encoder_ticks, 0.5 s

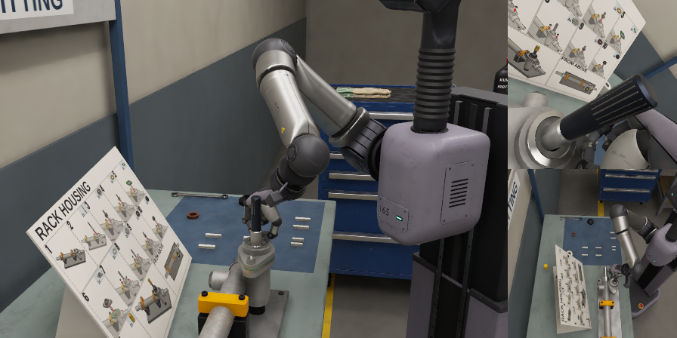R joints 137 19 60 120 -72 -95 153, 385 -55 137, 0 0 -100, 36 -93 0, 0, tips 13 29 89, 16 45 91, 6 37 54, -9 35 48. Torso joints 735. Base. Camera 782 759 572, -41 -86 -31, -90 43 -1
3604,2261,2728,3415,1231,972,3785,0,13,29,89,16,45,91,6,37,54,-9,35,48,735,0,0,2048

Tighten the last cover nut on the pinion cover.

3603,2255,2726,3409,1240,970,3796,15,14,20,92,14,58,91,5,36,61,-9,33,55,734,0,0,2048
